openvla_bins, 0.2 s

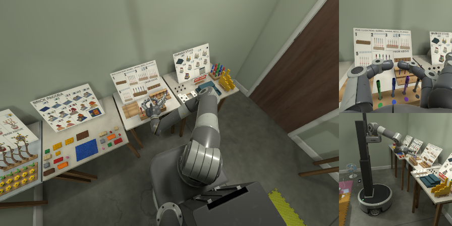R -154 -113 1043, -25 -81 54, 97 -21 13, 9, tips 0 -17 158, 30 125 157, 0 15 160, -30 125 157. Base. Head -20 58. Camera 1811, 0 -53 -85

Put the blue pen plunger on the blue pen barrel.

128 125 124 113 125 110 15 128 128 128 128 128 128 128 128 128 128 128 128 128 128 128 128 128
